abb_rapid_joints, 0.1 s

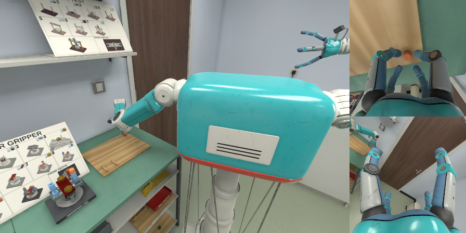R joints 43 56 20 120 -64 74 -90, 364 -235 620, 31 94 -14, 94 -33 -8, 126, tips 0 -73 123, 72 0 123, 0 72 123, -72 0 123. L joints -1 51 25 64 -135 91 64, 264 720 51, 0 0 -100, -17 99 0, 39, tips 0 26 123, 26 0 123, 0 -26 123, -27 0 123. Torso joints 589. Base. Camera -559 65 668, 85 28 -45, 31 -95 1
T_ROB_R: MoveAbsJ [43.0,55.8,20.2,119.9,-64.1,73.8,-90.1], vmax, fine, tool0;
T_ROB_R: g_MoveTo 126.1;
T_ROB_R: Set_thumb [0.0,-72.6,123.2];
T_ROB_R: Set_index [72.4,0.0,123.3];
T_ROB_R: Set_middle [0.0,72.4,123.3];
T_ROB_R: Set_ring [-72.4,0.0,123.3];
T_ROB_L: MoveAbsJ [-1.0,51.2,25.5,64.2,-134.7,90.6,63.8], vmax, fine, tool0;
T_ROB_L: g_MoveTo 39.0;
T_ROB_L: Set_thumb [0.0,26.0,123.2];
T_ROB_L: Set_index [26.4,0.0,123.3];
T_ROB_L: Set_middle [0.0,-26.4,123.1];
T_ROB_L: Set_ring [-26.9,0.0,123.1];
Set_torso [589.5];
Set_base [0.0,0.0,0.0];

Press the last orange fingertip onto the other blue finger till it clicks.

T_ROB_L: MoveAbsJ [-0.2,50.1,24.0,61.1,-135.3,87.4,62.4], vmax, fine, tool0;
T_ROB_L: g_MoveTo 30.2;
T_ROB_L: Set_thumb [0.0,21.1,123.2];
T_ROB_L: Set_index [21.0,0.0,123.3];
T_ROB_L: Set_middle [0.0,-21.5,123.1];
T_ROB_L: Set_ring [-22.0,0.0,123.1];
Set_base [0.0,0.1,0.0];
